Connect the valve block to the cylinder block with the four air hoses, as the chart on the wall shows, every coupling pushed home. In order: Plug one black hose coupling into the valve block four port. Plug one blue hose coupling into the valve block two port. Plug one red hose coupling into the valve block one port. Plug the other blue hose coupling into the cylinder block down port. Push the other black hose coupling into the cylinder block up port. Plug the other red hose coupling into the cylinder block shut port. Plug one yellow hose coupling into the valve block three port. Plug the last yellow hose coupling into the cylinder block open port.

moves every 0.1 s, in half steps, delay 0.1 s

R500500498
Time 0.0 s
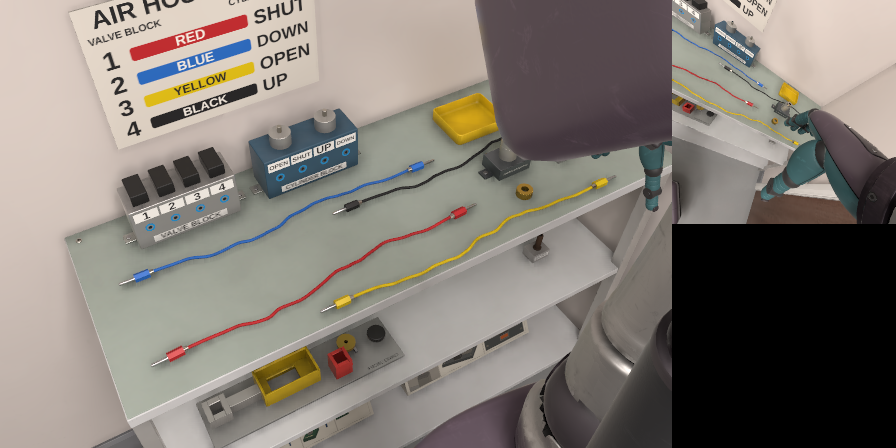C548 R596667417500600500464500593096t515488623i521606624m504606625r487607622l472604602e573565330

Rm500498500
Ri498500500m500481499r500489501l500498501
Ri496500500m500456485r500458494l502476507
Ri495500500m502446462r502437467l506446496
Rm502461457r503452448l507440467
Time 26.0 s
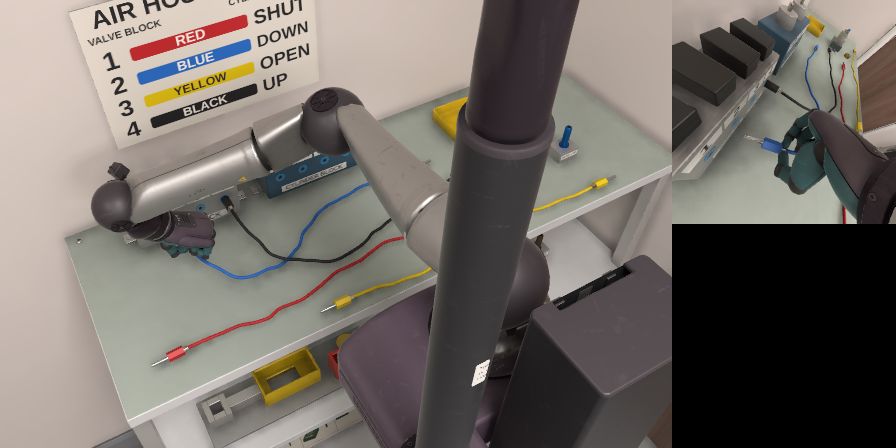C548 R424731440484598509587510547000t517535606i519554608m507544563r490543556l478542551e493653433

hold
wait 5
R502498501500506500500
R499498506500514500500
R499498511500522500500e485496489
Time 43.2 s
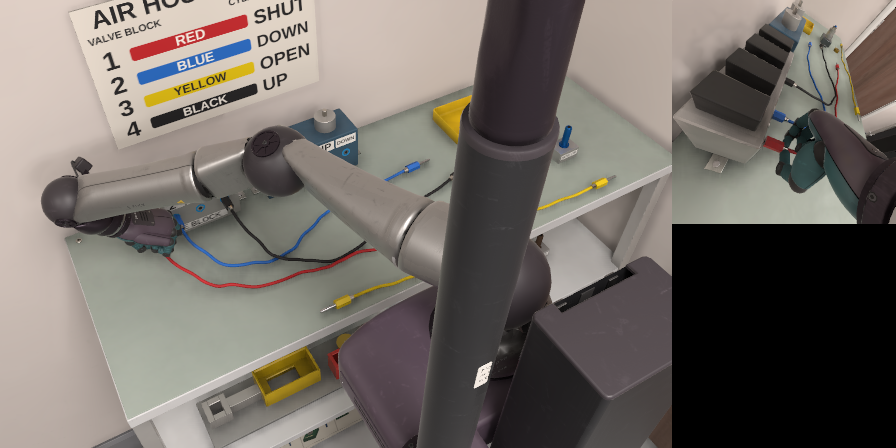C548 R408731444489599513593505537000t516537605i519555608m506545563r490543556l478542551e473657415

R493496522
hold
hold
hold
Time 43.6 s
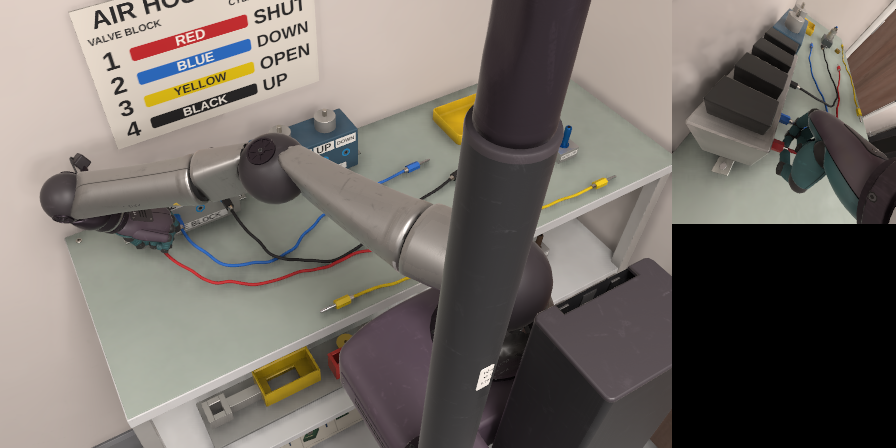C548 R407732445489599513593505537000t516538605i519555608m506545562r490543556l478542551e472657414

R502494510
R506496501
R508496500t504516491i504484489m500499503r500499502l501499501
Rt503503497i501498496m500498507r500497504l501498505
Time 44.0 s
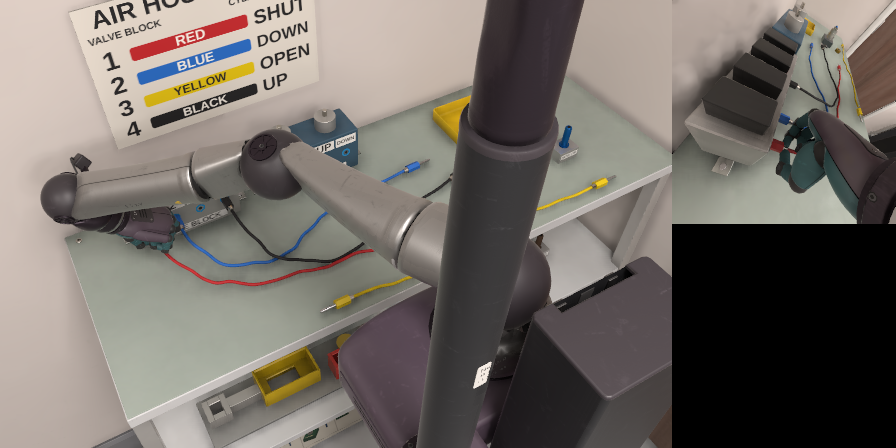C548 R407732445489598514593505537000t516537606i519555608m506545563r490542557l478541552e473656416

Rt502493502i499508500m500499509r500498508l500499505
Rt502492503i499510500m500500505l500499503
R504494501t502492503i499510501m500500502r500500504l500500502
Rt502494500i500504500m500500502r500500502l500500502
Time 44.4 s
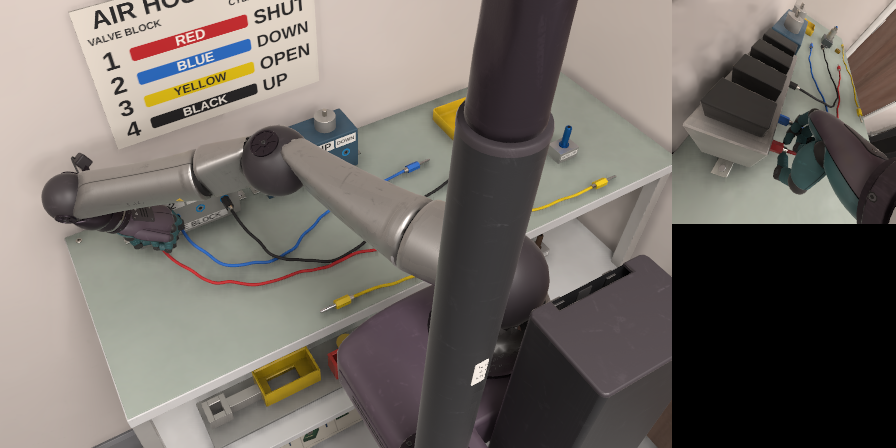C548 R408731446489598514593505537010t517529608i518565608m506544571r490540565l478540557e473656417

Ri499500500m500500503
Rt500501499i500498500m500500503l500500502
Ri500499500
Rt499503500
Rl501499501
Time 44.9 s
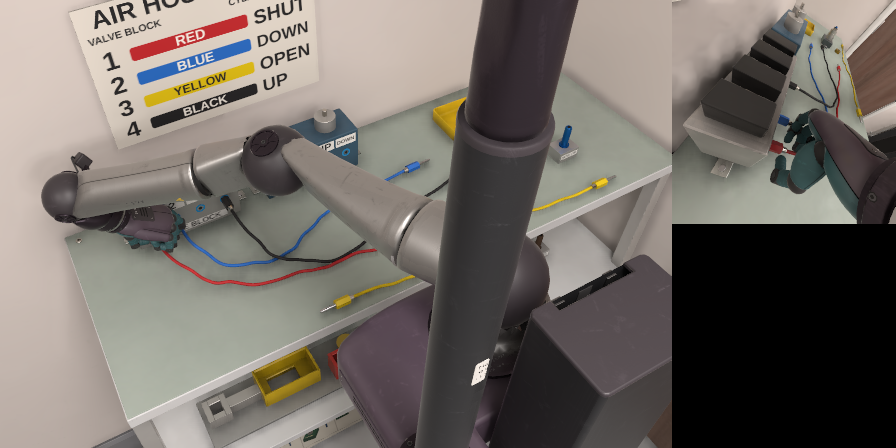C548 R408731445489598513593505537010t518529607i518565608m506543574r490540566l478540559e473656416

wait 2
R507476494500502500500
R516452490500506500500
R535428493500516500500
R558422502500526500500e539442540
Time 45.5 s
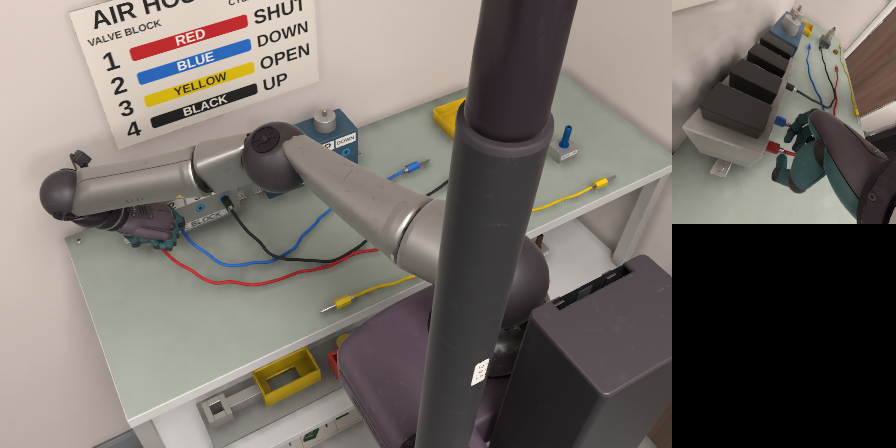C548 R409727444489598514594505535009t517530607i518565608m506543574r490540566l479539560e475652419

R585434518500536498500e552428545
R605456534500540498500e559420545
R619482547499544496500e566430543
R623498554498546499500e569448545
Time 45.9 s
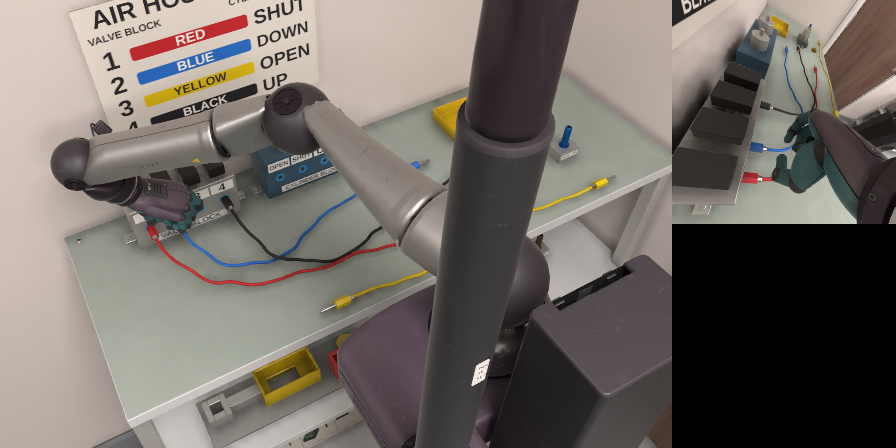C548 R423717448493598516599505516009t517530607i518565608m506543574r490540566l479539560e486639427

R623508556498546499500e574474548
R622512559498546499500
R622514559497546497500
R622512559497546497500
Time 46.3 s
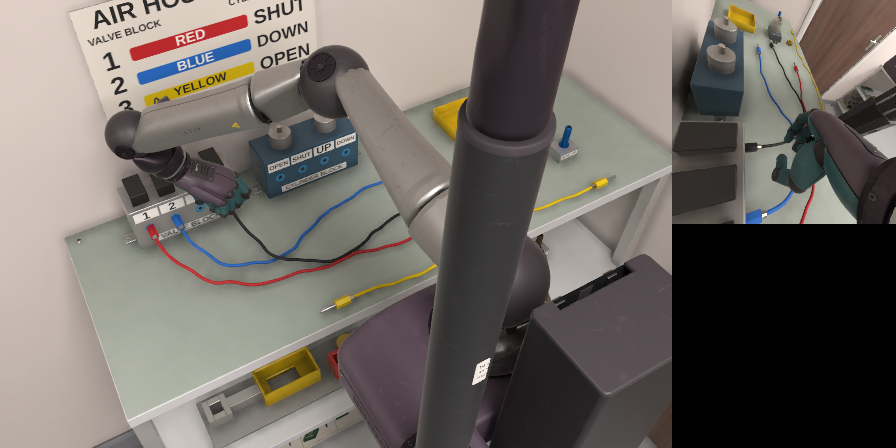C548 R444718458498599516599504488009t517530607i518565608m506543574r490540566l479539560e499635436

R621512557500546498500
R621514557500544498500
R620514559500544498500
R620514559498544499500
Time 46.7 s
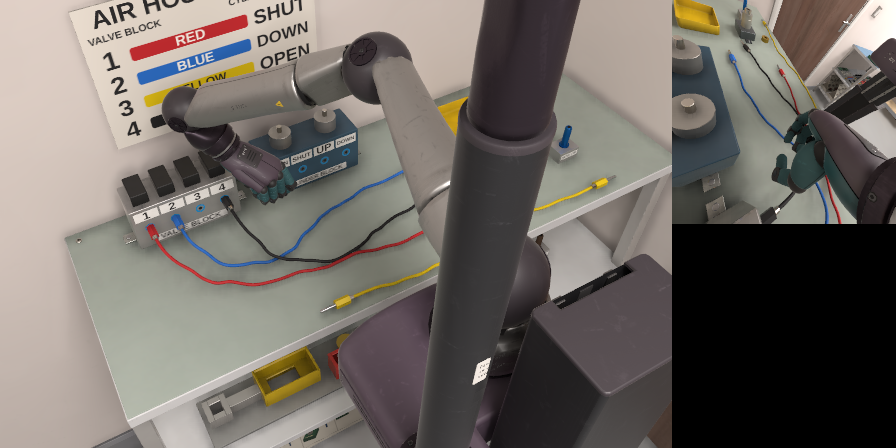C548 R465720468504599516592503462009t517530607i518565608m506543574r490540566l479539560e514635442

R620514559498546499500
R620512559498546500500
R620512559498546500500
R620512559498544500500
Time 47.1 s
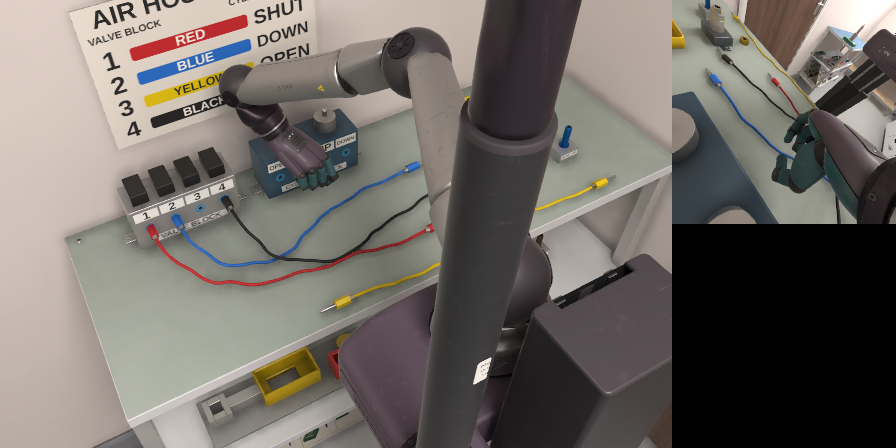C548 R485723479508599513579502438009t517530607i518565608m506543574r490540566l479539560e528637445

R620514559500544498500
R617514558500544498500
R612514555500542498500
R606512552498540500500
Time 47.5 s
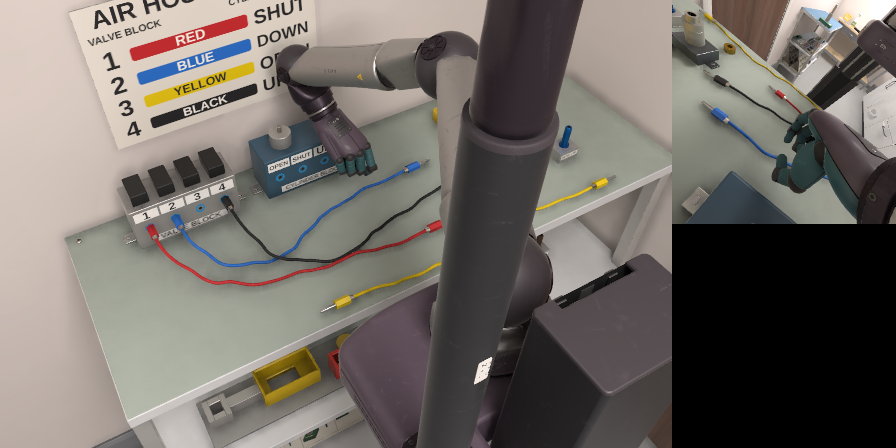C548 R506726489511599509559501419009t517530607i518565608m506543574r490540566l479539560e538641447

R593510545498532500500
R579508536500526500500
R551504522
hold
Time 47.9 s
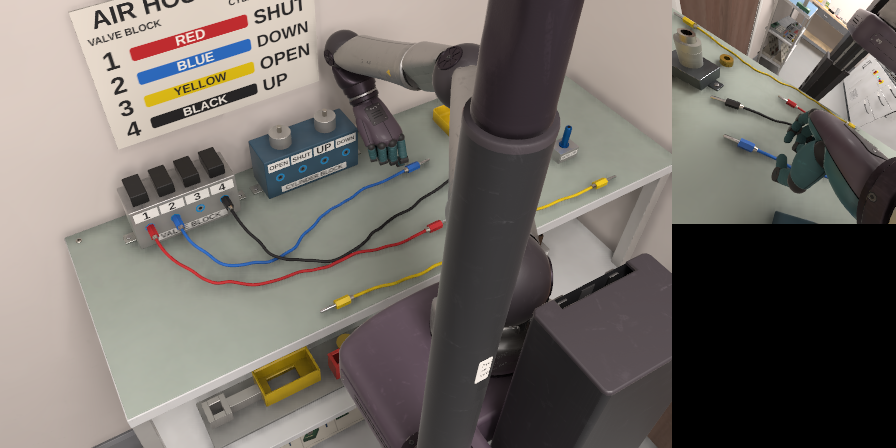C548 R521728497512599506543500410009t517530607i518565608m506543574r490540566l479539560e542646447

hold
hold
hold
hold
hold
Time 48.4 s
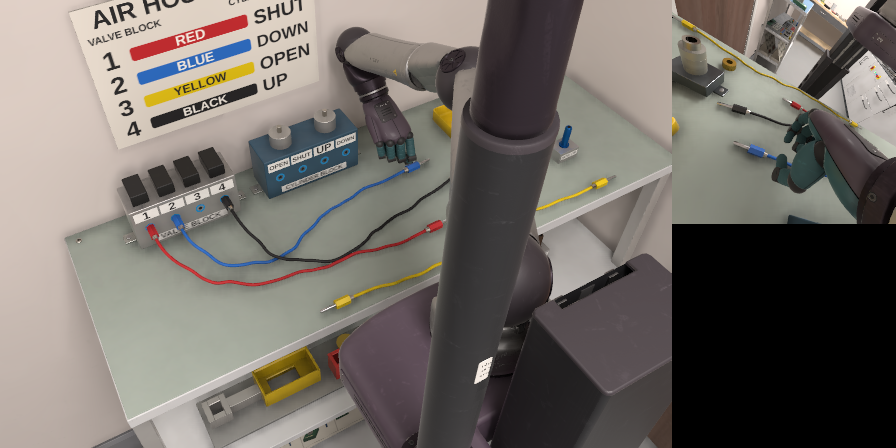C548 R523728498513599506542500409009t517530607i518565608m506543574r490540566l479539560e543646447

hold
hold
R499500496
hold
hold
R500498498
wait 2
R509520504
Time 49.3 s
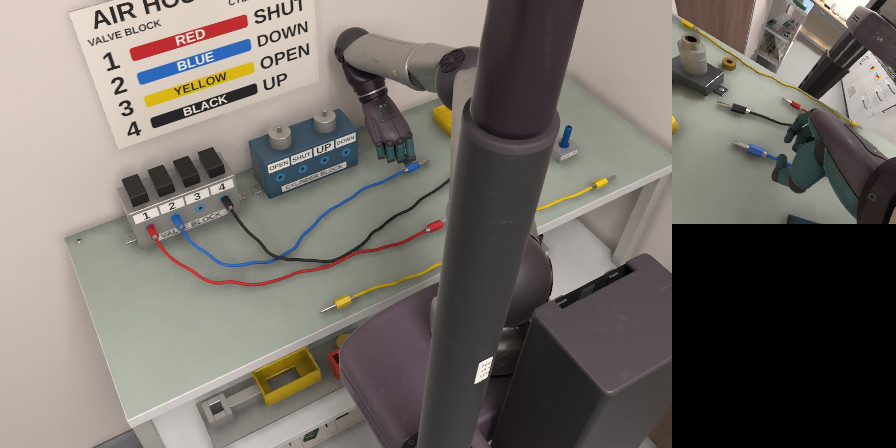C548 R523728497513599506542500409009t517530607i518565608m506543574r490540566l479539560e542646447

R517544510
R519562512498502500500
R515564509
R507556502
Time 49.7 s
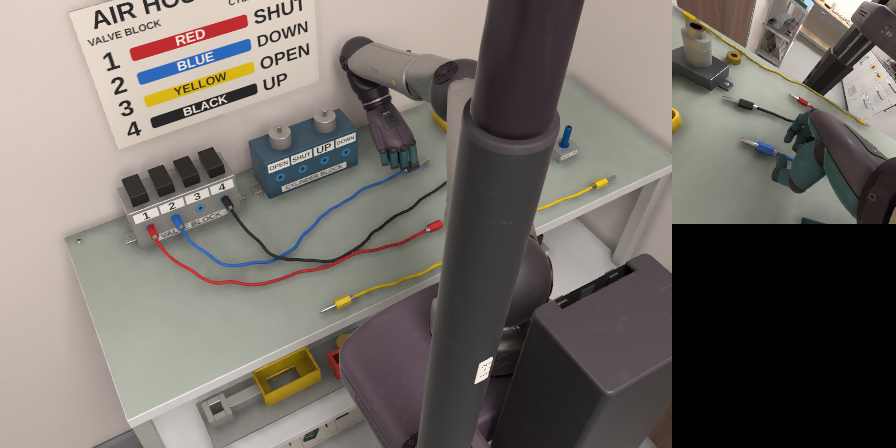C548 R526737499513599505541499409009t517530607i518565608m506543574r490540566l479539560e540654447

R502544500
R501526498
hold
hold
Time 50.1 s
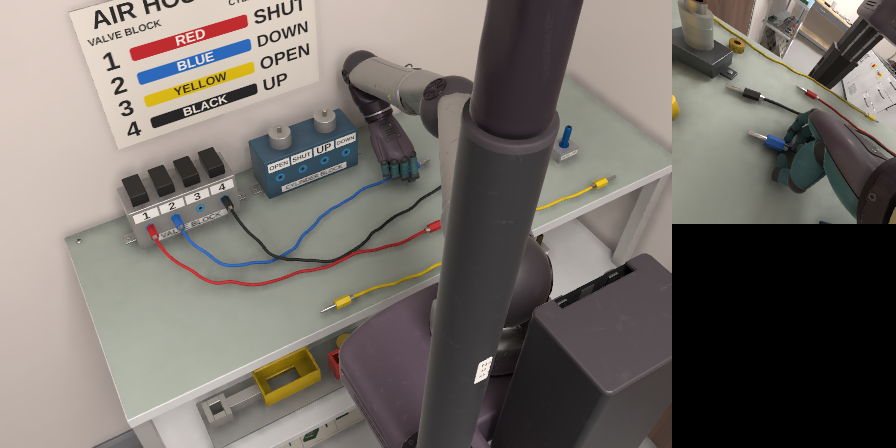C548 R526742500513599505541500409009t517530606i518565608m506543574r490540566l479539560e538659447

Rt500503500i500495500
hold
Rt500504500i500495500
Ri500495500
Rt500503500
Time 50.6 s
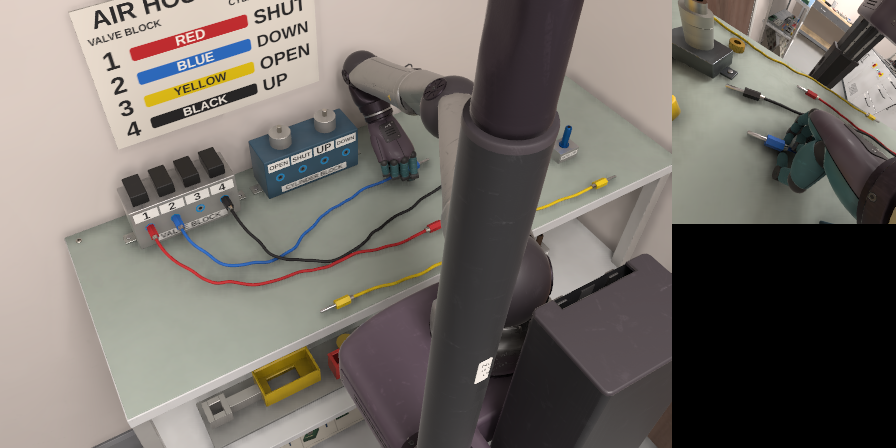C548 R526742500513599505541500409004t517533606i518560608m506543574r490540566l479539560e538659447

Rt500501500i500499500
Rt501501499i501497499m500500499l500500499
Rt501504498i501494497m500500497r500500497l500500497
Rt501507496i502492495l501500497
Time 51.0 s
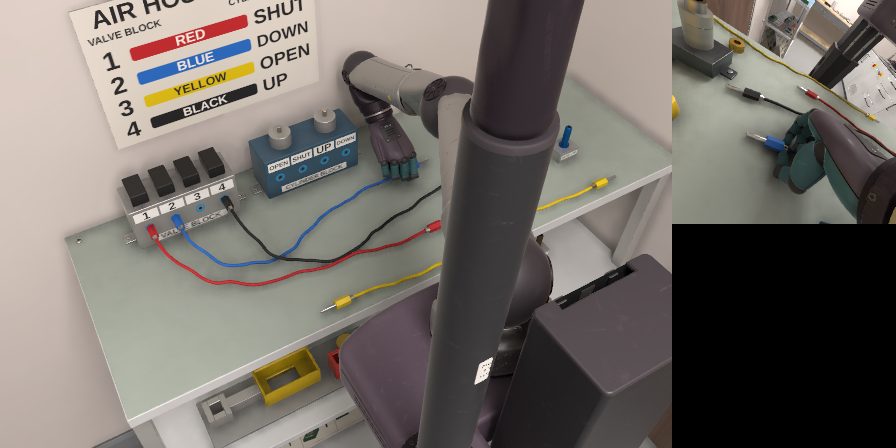C548 R526743500513599505541499409001t518534605i519557607m506543573r490540565l479539559e538659447

Ri501494496m500500497r500500497
Rt501508497i501493497m500500497r500500497l501501497
Rt500505499i500496499m500500497
Rt500502500i500497500m500500497r500500497l500500498
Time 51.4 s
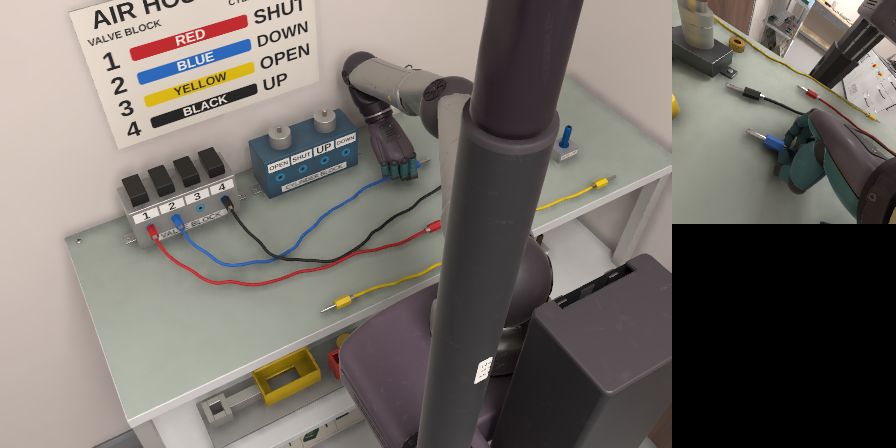C548 R526743500513599505541499409000t518536605i519555606m506543569r490540561l479540555e538659447

Rt500503500m500500497r500500497l500500498
R501498498500498500500t501505499i501495499m500500497l500500498
R502486493500490500500t501506498i501494498m500500497r500501498l500501498
R505474488502480501500t501507497i502493497
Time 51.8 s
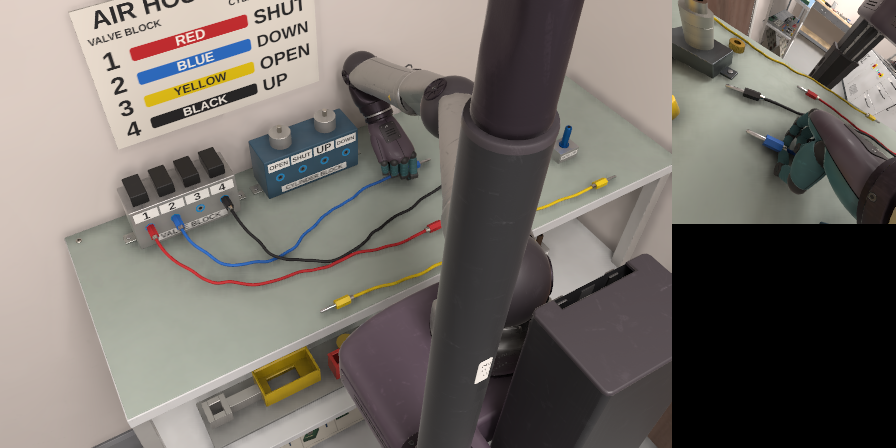C548 R526742499513599505543499410000t518535606i519555608m507543565r491540558l479540553e538658447

R506462484503470503500i501494497m500501498l500501499
R506458482501462504500t500506497r499501499l500501499
R503458481501456504500t500507497m500501499
R499460480499452504500t501508496i501493496r499501499
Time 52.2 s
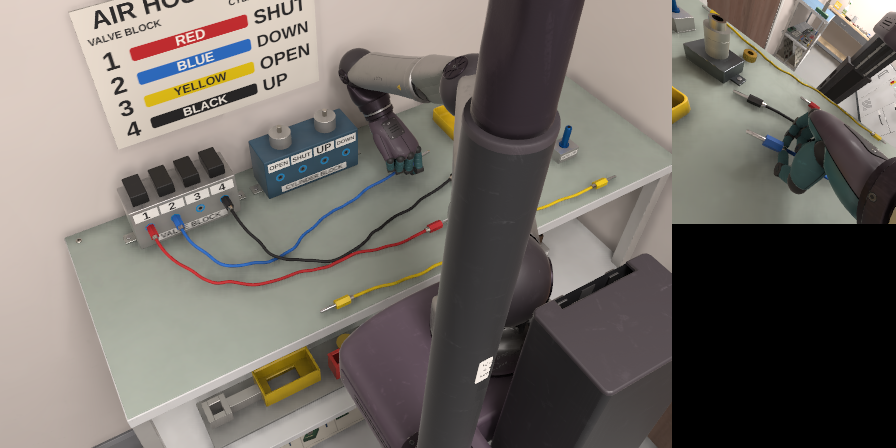C548 R527736497509599509560501420000t517535606i519555608m507544563r490541557l478541551e546647447

R499460478501452504500t501509496i501492496r500502499
R494462477499452504500t501510495i502491495
R490464476499452504500
R486468475499454504500
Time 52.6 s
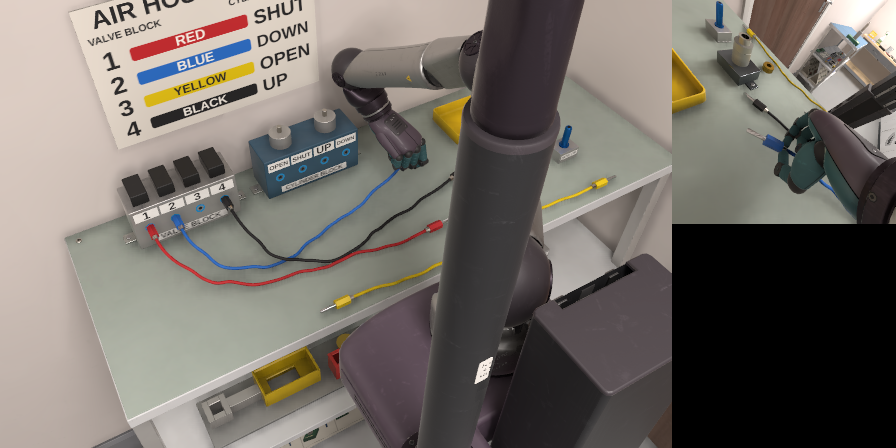C548 R526729494504599511581503441000t517536606i520555608m507545563r490543556l478542551e551636445

R481474472499454504500
R477478473499454502500
R474482471499452502500t501508496i500492496
R470488472499452504500t501505498i500495498
